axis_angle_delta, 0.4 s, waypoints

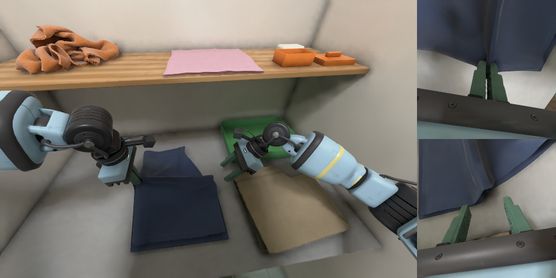R 506 -82 889, -6 66 -75, 100 10 0, 52. L 455 199 939, 10 -6 -99, -99 -10 -10, 5. Base. Head -3 42. Camera 195 -4 1324, 74 -4 -67, -5 -100 0

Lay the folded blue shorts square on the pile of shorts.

right position: -0.1 2.9 0.2; rotation: -1.00 -0.08 0.01 10.8
left position: 0.0 0.0 0.0; gripper: 0.0
base: 0.0 0.0 0.0
head: -0.1 0.0
